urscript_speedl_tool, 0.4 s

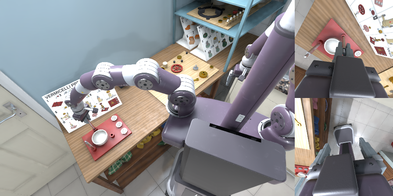R 427 704 584, 0 100 0, 91 0 -42, 94. L -462 789 465, -12 99 4, 29 0 96, 13. Base. Camera 948, -9 79 60, 99 12 0

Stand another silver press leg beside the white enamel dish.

speedl(in_tool([0.000, 0.000, 0.000, 0.00, 0.00, 0.00]), a=5) # right
rq_move(0) # right
speedl(in_tool([-0.003, 0.001, 0.023, 0.00, 0.00, 0.00]), a=5) # left
rq_move(238) # left
set_base([0.000, 0.000, 0.000])
